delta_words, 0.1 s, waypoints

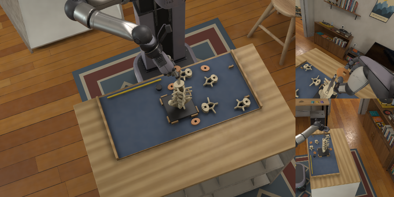R 10 1315 742, 41 89 17, 34 2 -94, 15, tips 15 20 91, 14 58 92, 5 38 53, -9 36 47. Base. Camera 2475, -7 90 43, 100 7 0

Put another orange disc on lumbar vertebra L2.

R right 12 down 3 away 13 tipaway 3 tipleft 3 close 15t500508496i501491497m500500500r500500500 B500500500
